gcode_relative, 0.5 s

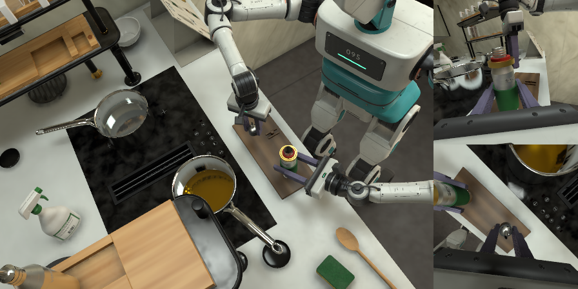R 455 -153 98, 0 0 -100, 30 -95 0, 35. L 477 -6 82, 16 -97 -17, -99 -16 0, 55. Base. Camera 885 374 1281, -23 -43 -87, -68 71 -17

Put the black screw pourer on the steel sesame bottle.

T1 G91 G1 X9.5 Y79.6 Z74.3 A-0.2 B0.1 C11.0 S0.3
T2 G91 G1 X0.0 Y0.0 Z0.0 A0.0 B0.0 C0.0 S44.8
